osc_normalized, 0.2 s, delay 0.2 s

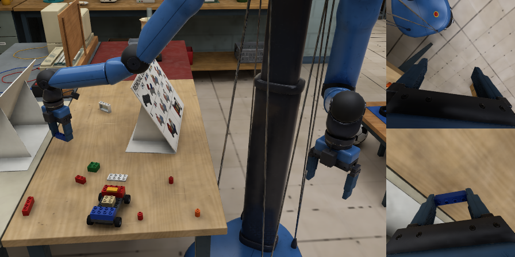R 280 -703 57, -6 0 -100, 6 100 0, 62. L 292 239 159, 0 0 -100, 39 92 0, 94. Base. Camera 1114 235 737, -79 -37 -49, -43 90 1

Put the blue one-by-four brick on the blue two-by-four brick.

[0.171, 0.240, 0.040, 0.005, 0.041, 0.030, -0.12, 0.000, 0.000, 0.000, 0.000, 0.000, 0.000, -1.00, 0.000, 0.000, 0.000]
